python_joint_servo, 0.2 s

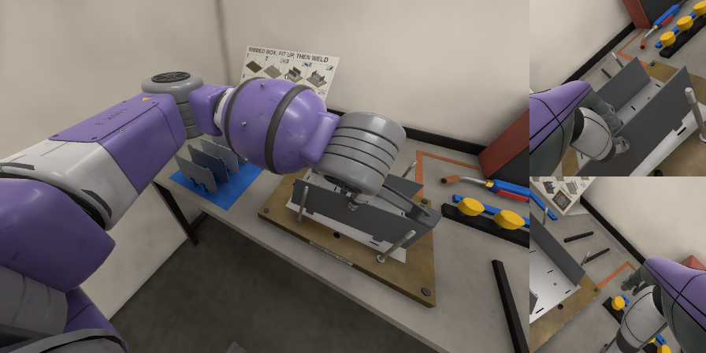R joints 106 67 -46 118 80 -88 29, 490 -251 251, 0 0 -100, 96 30 0, 72, tips 15 -12 123, 16 105 124, 6 44 74, -10 40 66. L joints 116 30 -86 128 48 -90 84, 464 -1 122, 6 -1 -100, -98 20 -6, 0, tips 17 -41 123, 22 -54 125, 8 -50 125, -12 -46 121. Torso joints 374. Base. Camera 173 42 432, 60 36 -71, 52 -85 0
right.servo_j([1.850, 1.170, -0.797, 2.060, 1.403, -1.536, 0.510])
right.gripper.move(0.072)
right.move_thumb(0.015, -0.012, 0.123)
right.move_index(0.016, 0.105, 0.124)
right.move_middle(0.006, 0.044, 0.074)
right.move_ring(-0.010, 0.040, 0.066)
left.servo_j([2.031, 0.531, -1.509, 2.227, 0.837, -1.565, 1.467])
left.gripper.move(0.000)
left.move_thumb(0.017, -0.041, 0.123)
left.move_index(0.022, -0.054, 0.125)
left.move_middle(0.008, -0.050, 0.125)
left.move_ring(-0.012, -0.046, 0.121)
torso.move(0.374)
base.move(0.000, 0.000, 0.000)

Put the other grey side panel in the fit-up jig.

right.servo_j([1.850, 1.171, -0.797, 2.061, 1.403, -1.536, 0.510])
right.gripper.move(0.071)
right.move_thumb(0.016, -0.011, 0.123)
left.servo_j([2.029, 0.547, -1.509, 2.240, 0.825, -1.539, 1.442])
left.move_thumb(0.016, -0.074, 0.105)
left.move_index(0.019, -0.033, 0.114)
left.move_middle(0.005, -0.039, 0.118)
left.move_ring(-0.011, -0.043, 0.119)
